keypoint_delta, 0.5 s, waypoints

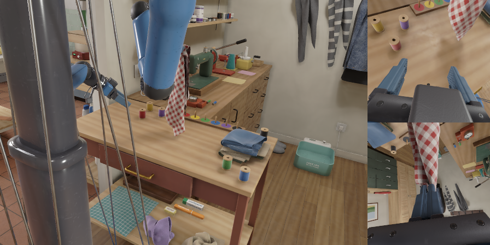R -2 200 1160, 64 60 49, -62 2 79, 2. L -234 450 1176, 70 65 31, 40 0 -91, 80. Base. Camera 1419, 3 42 91, 100 -7 0

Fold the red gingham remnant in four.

R505498547520493466533493463 L573496476498503527474502514 B500500500
